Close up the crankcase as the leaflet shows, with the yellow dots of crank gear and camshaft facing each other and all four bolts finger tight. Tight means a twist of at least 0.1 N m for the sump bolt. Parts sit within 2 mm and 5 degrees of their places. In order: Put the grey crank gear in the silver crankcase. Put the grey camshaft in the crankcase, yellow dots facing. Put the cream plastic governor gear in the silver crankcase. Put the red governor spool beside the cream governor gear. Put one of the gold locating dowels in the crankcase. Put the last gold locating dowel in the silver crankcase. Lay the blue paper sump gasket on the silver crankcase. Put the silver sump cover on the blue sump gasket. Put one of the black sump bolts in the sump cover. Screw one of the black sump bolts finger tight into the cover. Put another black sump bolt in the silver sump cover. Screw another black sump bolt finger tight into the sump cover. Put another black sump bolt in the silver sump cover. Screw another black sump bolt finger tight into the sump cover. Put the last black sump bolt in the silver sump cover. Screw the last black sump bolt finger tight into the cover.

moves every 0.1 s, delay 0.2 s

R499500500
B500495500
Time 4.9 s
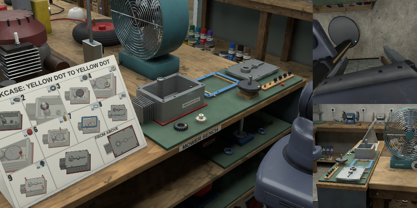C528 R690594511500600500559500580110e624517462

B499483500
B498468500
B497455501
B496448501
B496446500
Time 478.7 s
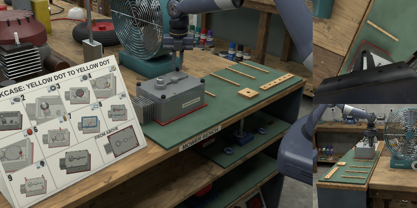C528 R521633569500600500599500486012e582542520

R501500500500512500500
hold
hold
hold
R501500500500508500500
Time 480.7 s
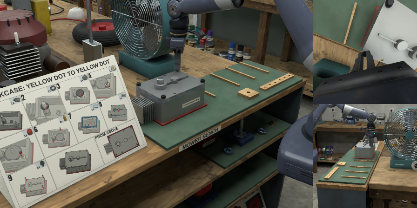C528 R521633569500600500484500401012e582542520

R501499500500500500508
hold
hold
hold
hold
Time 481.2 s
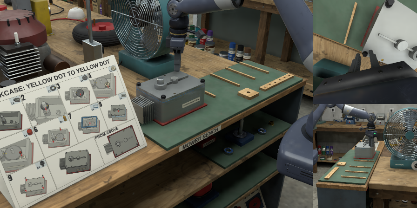C528 R521633570500600500484500401027e582542520

hold
hold
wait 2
R501499499500487500500
R501499499500463500500
R501499500500446501500
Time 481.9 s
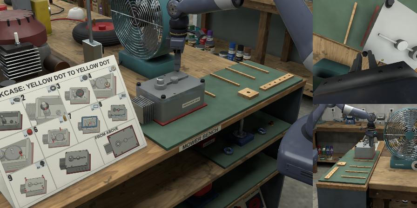C528 R521633570500600500487500401020e582542520

R502500500500441501500
R502500500500440500500
R501499500500440500500
R501499499500441500500
R501499499500440500500
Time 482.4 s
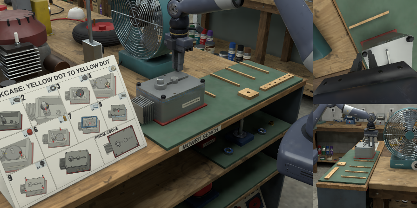C528 R521633570500600500577500436020e582543520

R501499499500441500500
R501499500500440500500
R502499500500441500500
R501499500500440500500
R501499500500440501500
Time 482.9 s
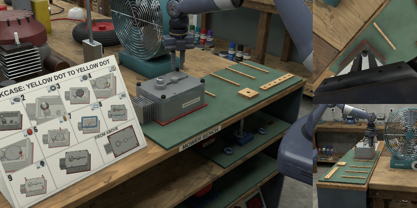C528 R521633569500600500591500542020e582543520

R501499499500440500500
R502499499500454500500
R501500500500478500500
R501500500500494500500
hold
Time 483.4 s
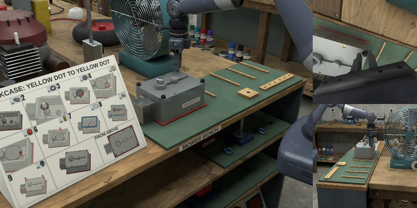C528 R521633569500600500517500598020e582542520

hold
R501499500
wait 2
R501499500500500500493
hold
R501499499500500500495
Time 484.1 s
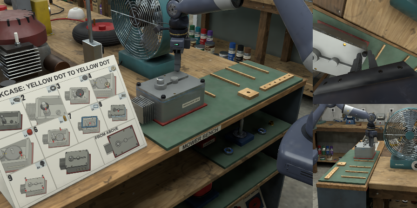C528 R521633569500600500515500599014e582543520

hold
R501499500500500500496
hold
R501499500500500501504
hold
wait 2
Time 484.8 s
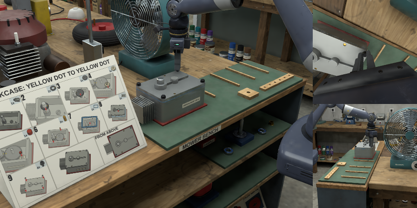C528 R521633569500600500515500599012e582542520

R501499500500509500500
R501499500500525500500
R501499500500536500500
R501499500500539500500
R501499500500540500500
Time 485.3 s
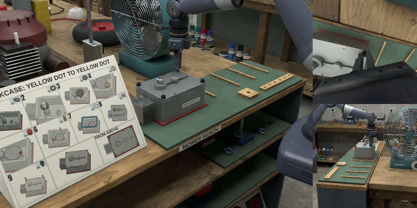C528 R521633569500600500545500589012e582543520

R501499500500540500500
R501499500500540500500
R501499500500539500500
R501499500500539500500
R501499500500540500500
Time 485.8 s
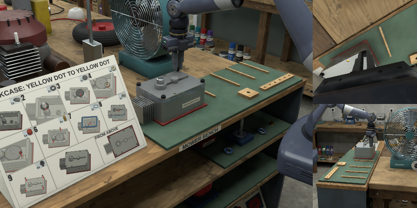C528 R521633569500600500594500534012e582543520

R501499500500540500500
R501499500500540500500
R501499500500540500500
R501499500500539500500
R501499500500539500500
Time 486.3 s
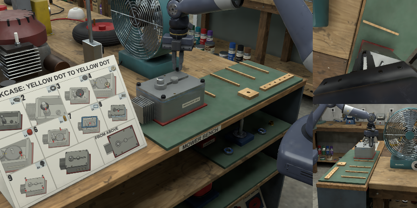C528 R521633569500600499592500460012e582543520

R501499500500540500500
R501499500500540500500
R501499500500539500500
R501499500500539500500
R501499500500540500500
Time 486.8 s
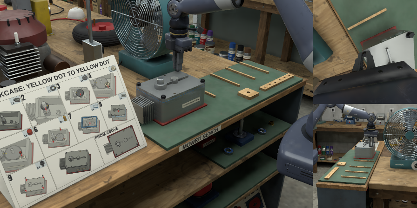C528 R521633569500600499541500409012e582542520

R501499500500540500500
R501499500500530500500
R501499500500515500500
hold
hold
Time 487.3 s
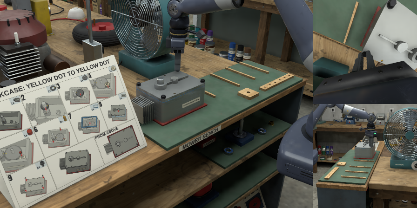C528 R521633569500600500484500401012e582542520

R501499500500500500514
R501499500500500500508
hold
hold
hold
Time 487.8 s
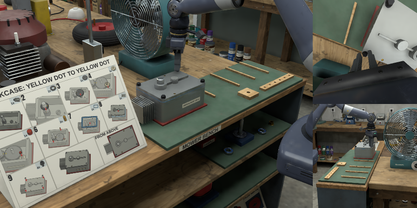C528 R521633570500600500484500401020e582542520

R501499499500487500500
R501499499500463500500
R501499499500446500500
R502500500500441501500
R502500500500440501500
R501499500500440500500
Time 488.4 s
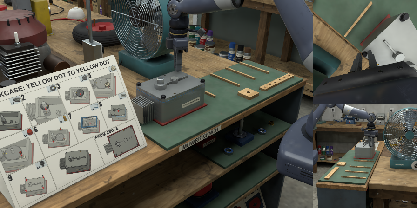C528 R521633569500600499541500409020e582542520

R500499499500440500500
R501499499500441500500
R502499499500440500500
R502499500500440500500
R501499500500441500500
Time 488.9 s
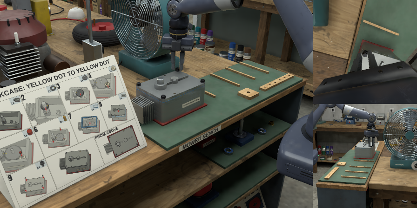C528 R521633569500600499600500498020e582543520

R501499500500441500500
R501499499500440500500
R501499500500440500500
R501499500500454500500
R501499500500478500500
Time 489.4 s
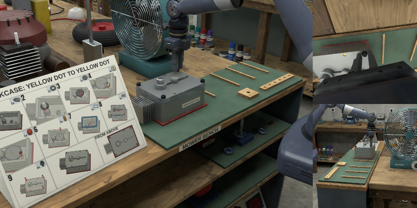C528 R521633569501600500545500589020e582543520

hold
hold
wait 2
R501499499500500500493
hold
hold
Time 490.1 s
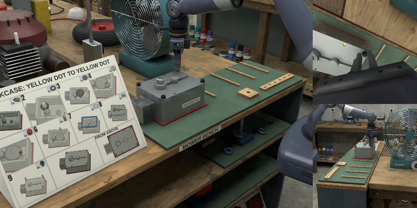C528 R521633569501600500516500599020e582543520

R501500500500500501495
hold
R501500500500500500496
hold
hold
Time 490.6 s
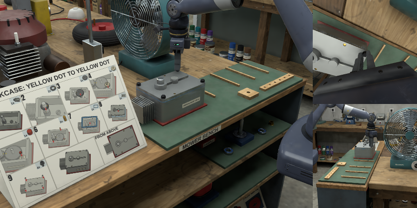C528 R521633569500600500516500599012e582543520

hold
hold
R501499499500500500504
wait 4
R502499500500509500500
R502499500500525500500
R501499500500536500500
R501500499500539500500
R501500499500539500500
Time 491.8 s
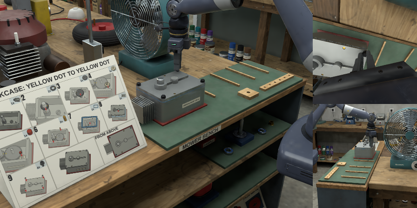C528 R521633569501600500546500589012e582543520

R501500500500540500500
R501500500500540500500
R501499500500539500500
R501499500500540500500
R501499500500540500500
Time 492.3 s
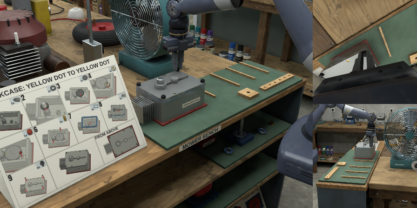C528 R521633569501600500594500534012e582543520

R501499500500540500500
R501499500500539500500
R501499500500539500500
R501499500500540500500
R501499500500540500500
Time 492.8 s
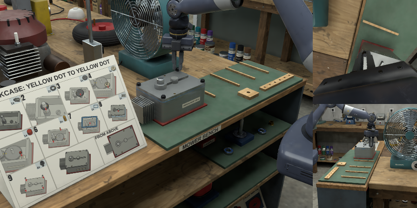C528 R521633569500600499592499461012e582543520

R501499500500540500500
R501499500500540500500
R501499500500539500500
R501499500500539500500
R501500500500540500500
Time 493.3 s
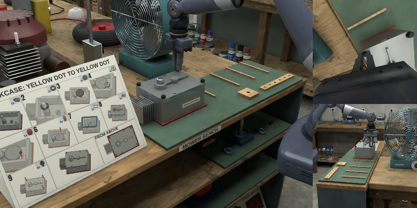C528 R521633569500600499541499409012e582543520

R501500500500540500500
R502499500500531500500
R502499500500515500500
hold
hold
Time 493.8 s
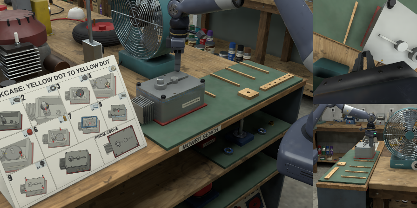C528 R521633569499600499484499401012e582542520

R501499500500500500515
R501499500500500500508
hold
hold
hold
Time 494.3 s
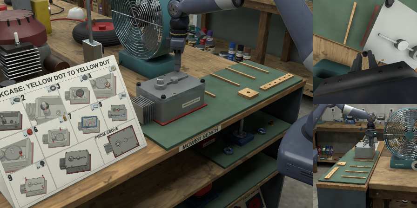C528 R521633570499600499483499401020e582542520

R501499499500487500500
R501499499500463500500
R501499499500446501500
R501499499500441501500
R502499500500441500500
R501499500500441500500
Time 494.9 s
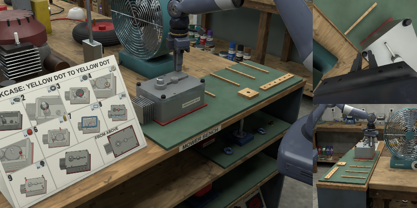C528 R521633569499600499551499414020e582542520

R501499500500440500500
R501499499500440500500
R501500499500441500500
R501500499500440500500
R502499500500441500500
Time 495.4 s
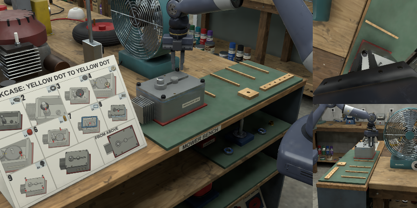C528 R521633569501600499600499509020e582543520

R502499500500440500500
R501499500500441501500
R500499500500440500500
R501499500500454500500
R501499500500478500500
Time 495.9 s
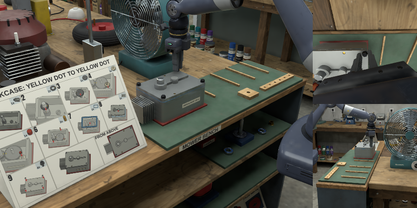C528 R521633569501600500536499593020e582543520

R502499500500495500500
hold
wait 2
R501499499500500500493
hold
hold
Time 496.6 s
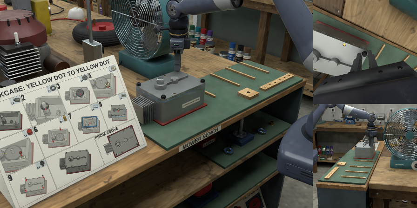C528 R521633569501600500517500599020e582543520

R501499500500500500495
hold
R501499500500500500496
hold
R501499500500500500504
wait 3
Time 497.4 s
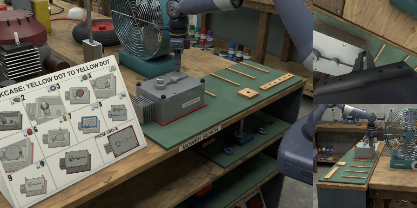C528 R521633569501600500516500599012e582543520

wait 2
R501499500500509501500
R501499500500525500500
R501499500500536500500
R501499499500539500500
R501499499500539500500
R501499499500540500500
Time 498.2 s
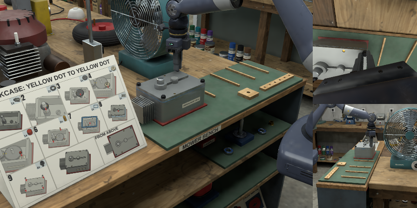C528 R521633569501600499559500581012e582543520

R501499500500540500500
R501499500500539500500
R501499500500539500500
R501499500501539500500
R501499500501540500500
